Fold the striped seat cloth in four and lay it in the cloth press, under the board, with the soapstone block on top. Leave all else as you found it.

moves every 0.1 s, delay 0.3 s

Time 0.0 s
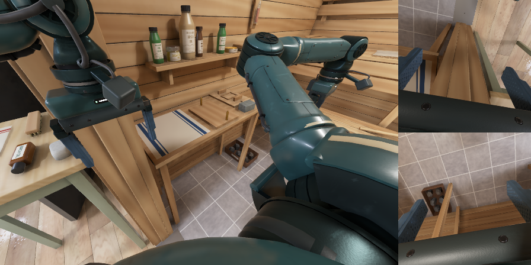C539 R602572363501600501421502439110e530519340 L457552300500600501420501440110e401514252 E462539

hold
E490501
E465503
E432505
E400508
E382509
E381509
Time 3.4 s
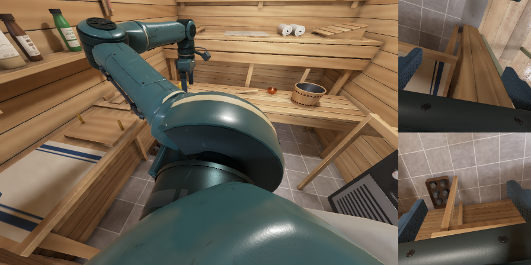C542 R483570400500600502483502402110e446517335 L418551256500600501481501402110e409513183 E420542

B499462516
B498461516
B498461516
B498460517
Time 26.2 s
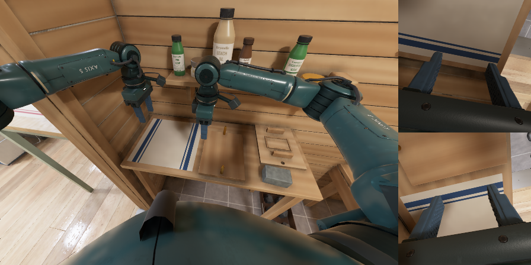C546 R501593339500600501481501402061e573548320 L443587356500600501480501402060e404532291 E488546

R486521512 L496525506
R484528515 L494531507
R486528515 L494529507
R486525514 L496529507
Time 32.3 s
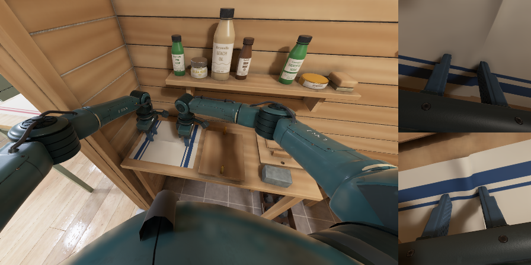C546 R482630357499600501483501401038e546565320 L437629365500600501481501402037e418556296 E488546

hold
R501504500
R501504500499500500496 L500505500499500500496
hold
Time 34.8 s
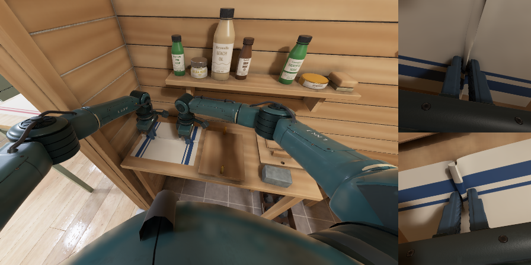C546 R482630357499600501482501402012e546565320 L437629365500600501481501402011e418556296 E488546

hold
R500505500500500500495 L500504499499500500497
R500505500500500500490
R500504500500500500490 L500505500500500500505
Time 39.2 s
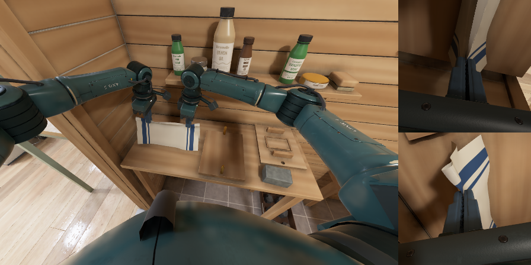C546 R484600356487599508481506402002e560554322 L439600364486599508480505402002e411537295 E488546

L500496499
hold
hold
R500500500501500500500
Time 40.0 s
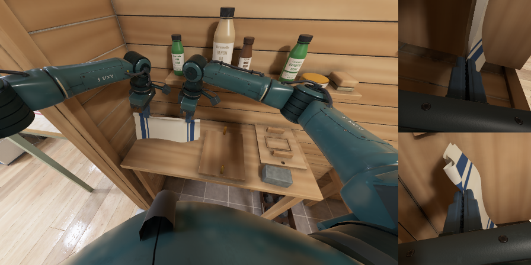C546 R484595356485598511481508402002e561552322 L439594363484598510480507402002e410534294 E488546

R500507497504500500500 L499507497503500500500
R500507498503501500500 L499507498503501499500
R500507498503501500500 L499507498504501499500
R499506498504500499500 L499507498504500499500
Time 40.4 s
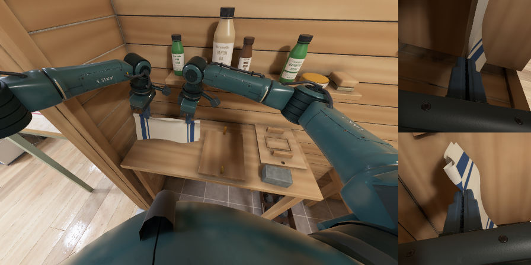C546 R484596355484598514481511402002e562553322 L439595363484598513480509403002e408535293 E488546

R499506495504500499500 L499507495504500500500
R498507492504501500500 L498506493504501500500
R499507491504501500500 L497506492504501499500
R499507490504501499500 L498507491504501499500
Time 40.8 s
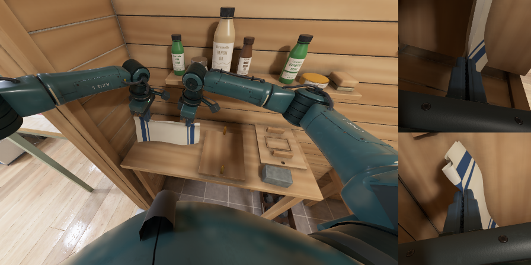C546 R484599354485597519480516403002e563554321 L439598362485597518479515403002e404536291 E488546

R499507491504501499500 L498508491504501499500
R498507491504500499500 L498507491504500499500
R498507491504500499500 L498506490503500499500
R498507490504501499500 L499506489504501499500
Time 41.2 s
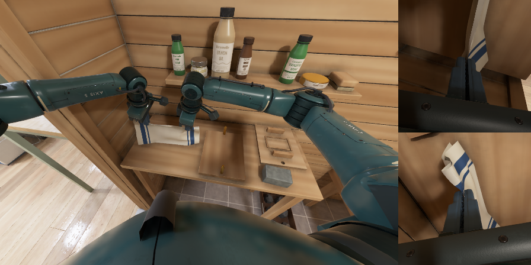C546 R484602350486596525479522405002e564556321 L438601358486596524478521405002e398536288 E488546

R498507491504501499500 L498507490504501499500
R498508491505501498500 L498507491505501499500
R499508492505501498500 L498508491505501499500
R499508492505501498500e497500500 L498509491505501498500
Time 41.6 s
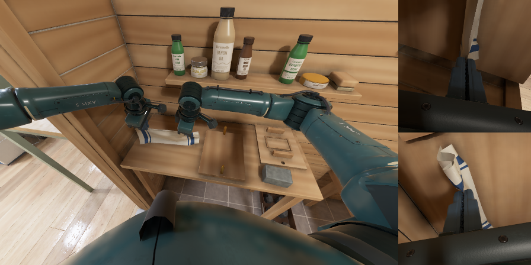C546 R483606346488594531479528407002e563558321 L437604353488594531477528407002e393537285 E488546

R498508492505501498500 L498509491504501498500
R497508491505500498500 L498509491505501498500
R498509491504500498500 L498509491505500498500
R499509492504501498500 L499507492505500498500
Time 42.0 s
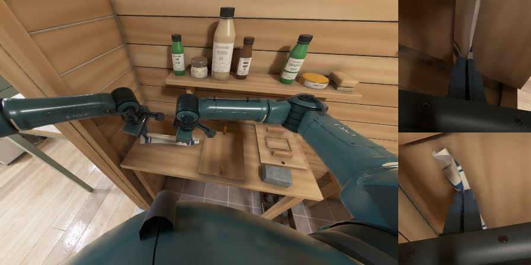C546 R482609342491592538478535409002e562559320 L437608350491593537477534409002e388539281 E488546

R499509491505501498500 L499508493505501498500
R498509491505501498500 L498509492505501498500
R498508492505501498500 L497509492505501498500
R499507493505501498500 L498508492505501498500
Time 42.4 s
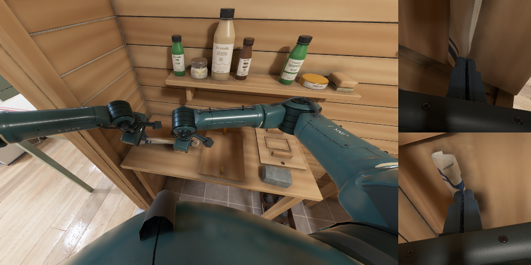C546 R481613339494590544478542412002e559561320 L436611346493590543477541412002e384542277 E488546

R499508493505500497500 L499508492504501497500
R499509492505500497500 L499508493504500497500
R499508492505501497500 L499509494505500497500
R499508493505501497500 L498510493505501497500e493505491
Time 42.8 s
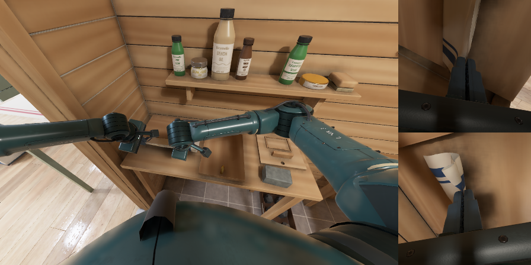C546 R481616335497586550479549415002e556564320 L435615343497587550477548415002e380545273 E488546

R499508493505501497500 L498509492505501497500
R500509492504501497500 L498508492505500497500
R499508492504500497500 L499508493505500497500
R498508492505500497500 L499508494505501498500
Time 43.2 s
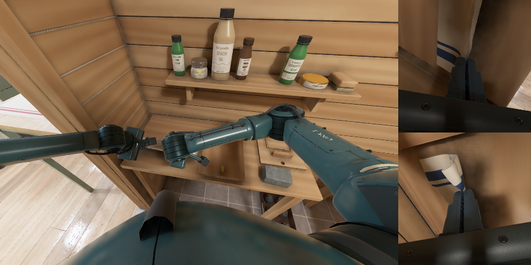C546 R480619332501582557481556419002e551566319 L434618340501583555479554419002e377547269 E488546

R498507494505501497500 L499506495504501498500
R499506495504500497500 L499505495504500497500
R499505496503500497500e490500499 L499504496504500497500
R499504496504500497500 L499504496504500497500
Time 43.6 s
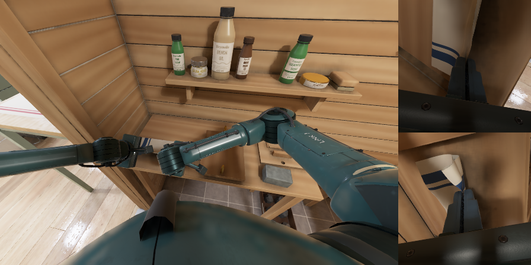C546 R479623329505578562483562423002e547568318 L434622336505579561480561423002e374551265 E488546

R499504496504500497500 L500504496504500497500
R500505496504500497500 L500504495504500497500
R499504496504500497500 L499505495504500497500
R499503495503500497500 L499505495503500497500
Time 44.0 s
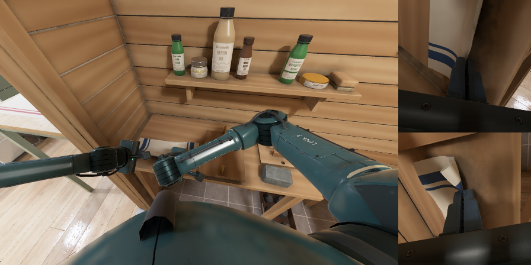C546 R479625327508574566485567427002e543569318 L434624335508575565483566427002e372554261 E488546

R500502497 L499503497502500498500
hold
hold
hold
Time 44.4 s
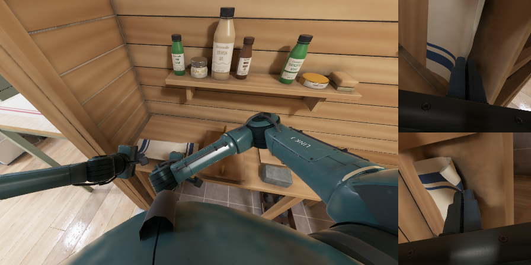C546 R479626325511571570488571430002e540570317 L433626333511572569486570430002e371556257 E488546

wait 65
R499499497 L500499498499500500500
R499498495499501500500 L499498496498500500500
R499498493498501500500 L499498494498500500500
R499498493497500500500 L499499493497500500500
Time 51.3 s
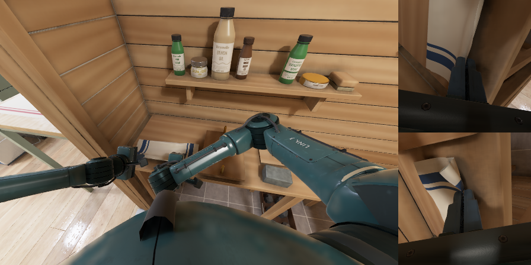C546 R479626325511571570488571430002e539571317 L433626332511572569486570430002e371556257 E488546

R499498493497500500500 L499499493
R499498493498501500500 L499499493498500500500
R498498493498501501500 L498499493497501501500
R498498494498500501500 L498498493497501501500
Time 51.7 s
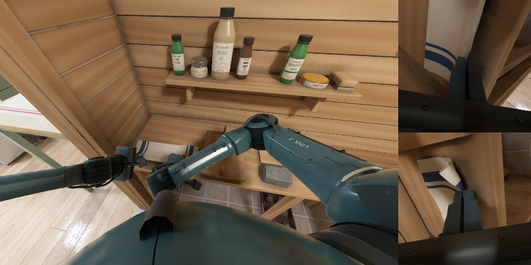C546 R478625322512574567487568427002e539571317 L433625329511574566486567427002e370555256 E488546

R498500494498500500500 L498499493498500500500
R498501493498500500500 L498501492498499500500
R497501492497500500500 L498501492497500501500
R497501492497500501500 L498501492
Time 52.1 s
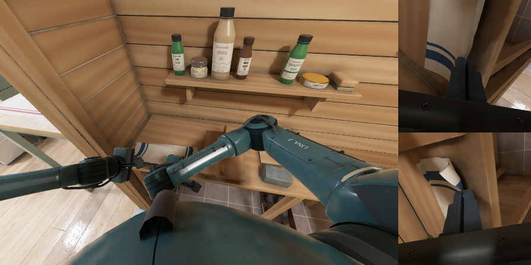C546 R478625319511575565486566426002e538572316 L432624327511576564485565425002e369553255 E488546

R498502492498500501500 L499501493498500500500
R499502492498500500500 L499501493498500500500
R499501492498500500500 L499501493497500500500
R498501493498500500500 L499501493
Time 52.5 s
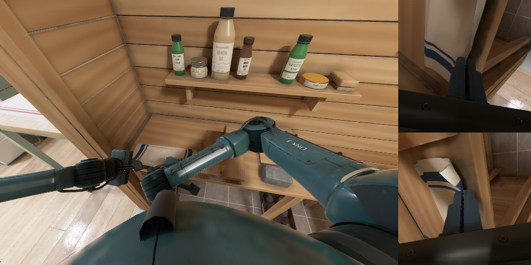C546 R476626315511578562486563423002e537573315 L431625323511579561485562423002e368553253 E488546

R499501496 L499501495
R500500499499500500500 L500500498499500501500
hold
L500500500500500500500
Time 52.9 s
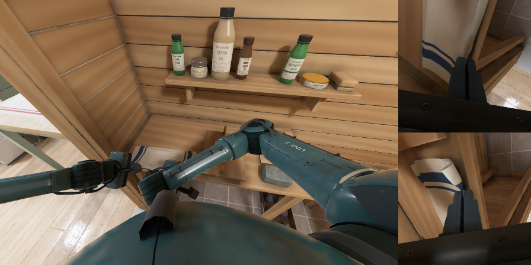C546 R476626313511579560486561422002e536574315 L431625321511580559485560421002e368552252 E488546

hold
L500500500
hold
hold
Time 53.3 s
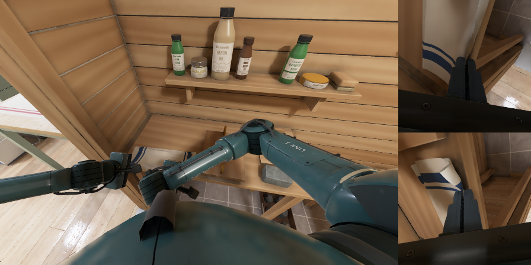C546 R476626313511580559486560422002e537574315 L431625320510580559485559421002e368552252 E488546

hold
R500501500500500500515 L500500500500500500515
hold
R500500500
hold
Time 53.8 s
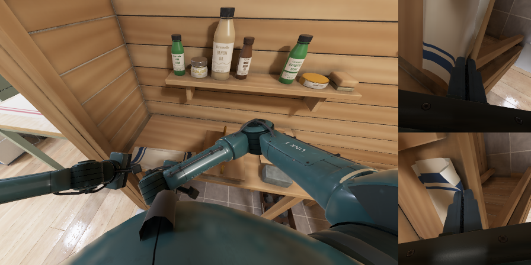C546 R476626313511580559486560422003e537574315 L431625321510580559485559421002e368552252 E488546

R500500500500500500514 L500500500500500500514
R500499499e498495502 L500499499
R500497498 L499497498
R499495497e496490503 L499496497
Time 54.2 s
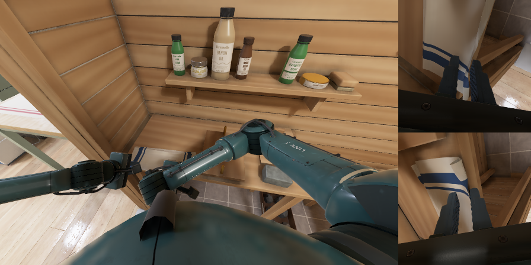C546 R476626313511580559486560422022e537574315 L431625321510580559485559421021e368552252 E488546

R499495496500500500508e495489503 L499496497500500500508
R499494494e493487504 L499494495
R498491492e491485505 L499490492
R498488491e489481505 L498487490
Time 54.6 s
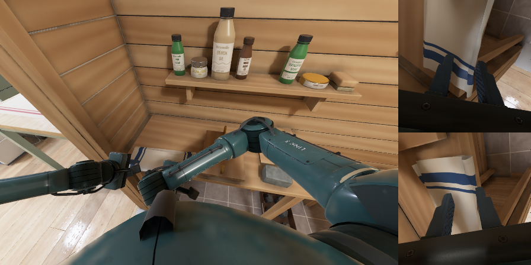C546 R476625312511580559486560422036e535571316 L431624320510580559485559421035e367552251 E488546

R498487491e489479504 L498486491
R498487492e489479503 L498486491
R499487493e490479503 L499486492
R499491495 L499491495
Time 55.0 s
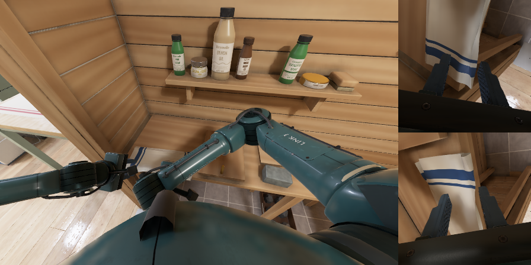C546 R475621309511580560486560422039e531563318 L430619316510580559485559421039e365549247 E488546

L499496498
R500499499
L500500500
R500500500
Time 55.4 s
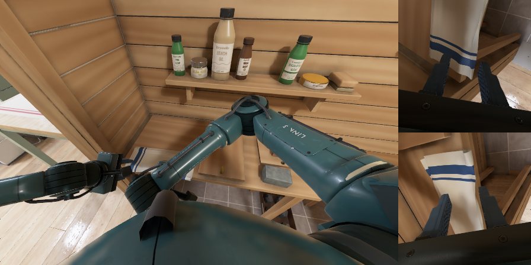C546 R475616306511580559486560422039e528558318 L430615314510580559485559421039e364548245 E488546

hold
R500499501499502501500e500495501 L497499499498500501500
R499496503497506504500e501489503 L489495494494502502500
R497494505496511506500e502485504 L481492490491503503500e495484486
R497493505495513507500e504485504 L477491488489503503500
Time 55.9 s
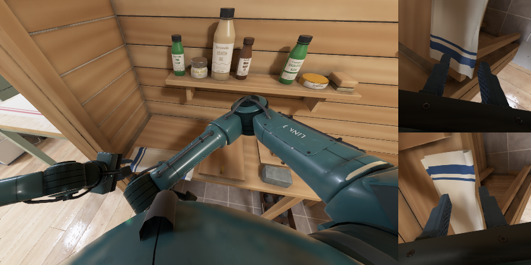C546 R475616306511580559486560421039e528557318 L430615313510581558485559421039e364547245 E488546

R497492505494513508500e504484503 L476490489488503503500
R497493505494513508500e506484504 L477491489488504503500
R497493505494513507500e505486503 L478491489488504503500
R497493505495513507500 L478491488488504503500
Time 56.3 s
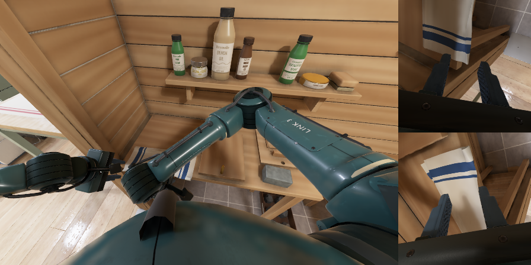C546 R474613308512585551465552422039e529550320 L420611309509589544478545413039e362541238 E488546

R496493505495513507500 L478491488488503504500
R496493505494513507500 L478490489488503504500
R496492506494513508500 L478489489488503503500
R496492506495513508500 L478489488488504503500
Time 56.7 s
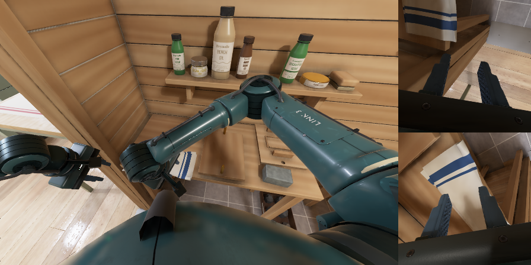C546 R472610310512590543448542426039e532547321 L412607305507595530472531409039e361538233 E488546

R496492505495513507500 L479490487488504504500e500493499
R497492505494513507500 L478490487488503504500
R496492505494513507503 L481490489489503503500
R493496506495514506500 L489495493
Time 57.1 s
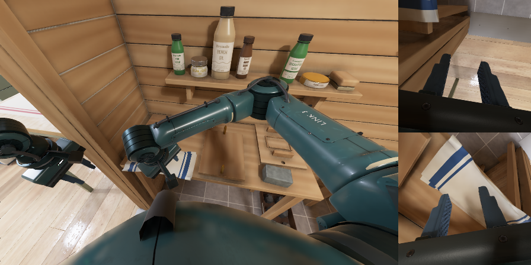C546 R470607312509594533431530435039e536548322 L403602300503599513466513407039e361536231 E488546

R490498508496515504500
R489499509496516503500
R490499510496516503500 L500500500
R490499509496516503500
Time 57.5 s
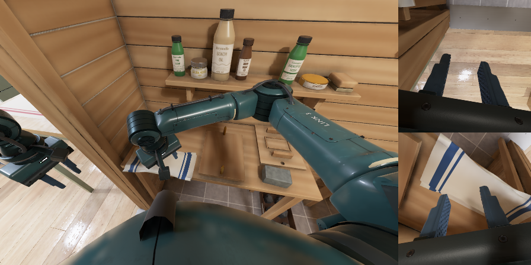C546 R468605315506597524416518448042e537551322 L397600296501600501463501407039e361536231 E488546

R489499509496516503500
R489499508496515503500
R490499508496515503500
R489498509496516503500
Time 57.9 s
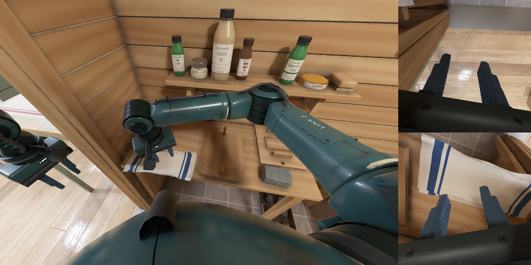C546 R463605319507598516406512469042e534552321 L397600296500600501463501407039e361536231 E488546

R489498510496516503500
R489498510496515503500e493499499
R489498510496515503500 Le500499502
R488497510496516503500
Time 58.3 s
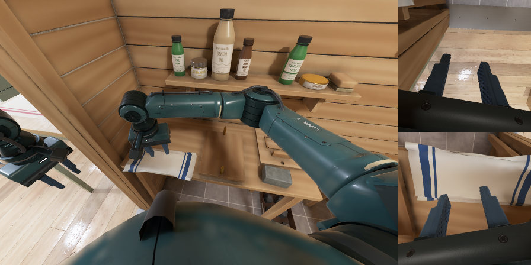C546 R459604323506599509401507491042e531554320 L397600296500600501463501407039e361536231 E488546

R489497508496514503500
R494499505498508502500
hold
hold
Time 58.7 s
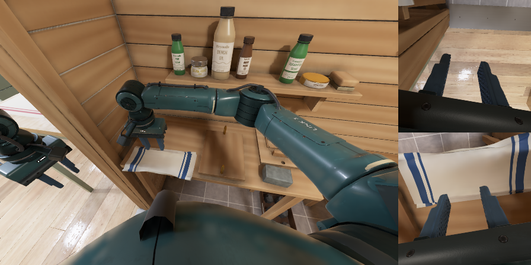C546 R454602327503600501401503514042e528553319 L397599296500600501463501407039e361535231 E488546

hold
R500512501500499500503
R499525502
R499531502500499500497
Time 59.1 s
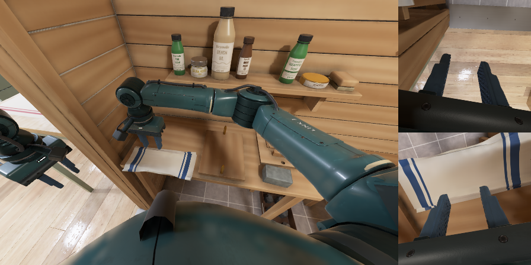C546 R453602328502600500402501518042e527553319 L397599296500600501463501407039e361535231 E488546

R500531502500498500500
R501532503
R502531503500499500500
R501524502
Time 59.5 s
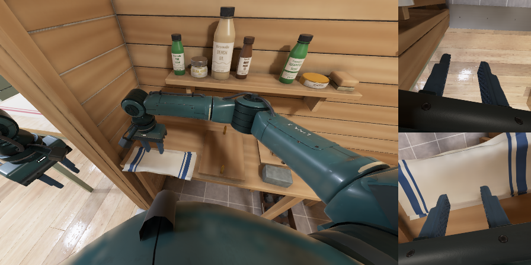C546 R453613329502600500401502516041e527559318 L397599296500600501463501407039e361535231 E488546

R500515500e500503498
R500511500
R500509501
R501507500
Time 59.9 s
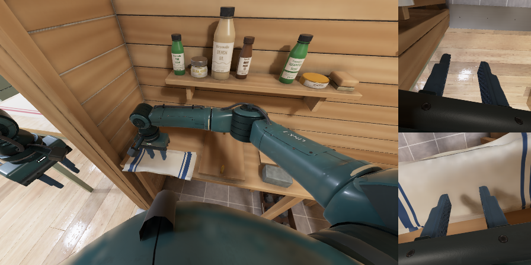C546 R453624329502600500401502515041e527563316 L397599296500600501463501407039e361536231 E488546

hold
hold
hold
R500501501
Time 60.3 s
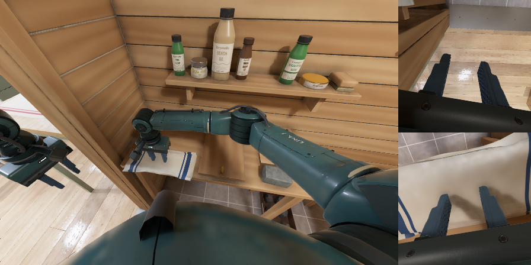C546 R453627329502600500401502515041e527565316 L397600296500600501463501407039e361536231 E488546

R501505502
R501507501
R501506501
R500504500
R500504500
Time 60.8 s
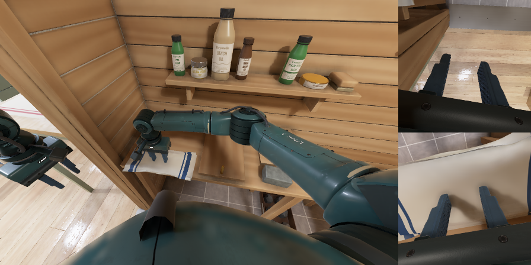C546 R454629330502600500401502515041e527565316 L397600296500600501463501407039e361536231 E488546

R500504500
R500504500
hold
hold
hold
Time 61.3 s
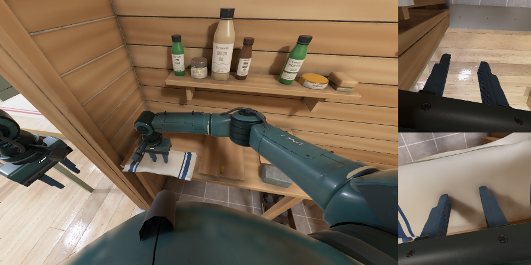C546 R454630330502600500401502515041e527566316 L397600296500600501463501407039e361536231 E488546

hold
hold
R500503500
hold
hold
hold
R500504500
R500504500500500500495
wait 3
R501504500500500500496
hold
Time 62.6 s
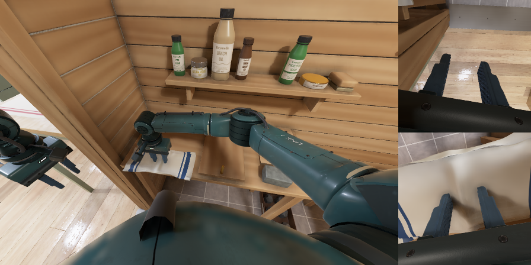C546 R453630330502600500401501515036e527566316 L397600296500600501463501407039e361536231 E488546

hold
hold
R501504500500500500495
hold
hold
